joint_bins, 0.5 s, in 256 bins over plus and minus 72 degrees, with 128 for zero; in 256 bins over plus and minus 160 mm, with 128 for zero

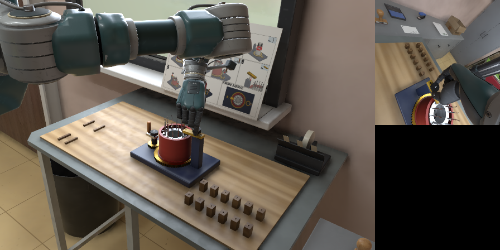R joints 93 43 -116 84 -74 102 17, 475 -265 162, 0 0 -100, -93 -37 0, 9, tips 13 31 124, 15 65 125, 6 45 69, -10 41 62, -22 41 56. Torso joints 811. Base. Camera -298 -619 636, 79 39 -48, 46 -89 4

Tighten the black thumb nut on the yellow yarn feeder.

128 128 128 128 128 128 128 42 120 113 132 131 143 131 128 128 128 128 128 128 128 128 128 128 128 128 128
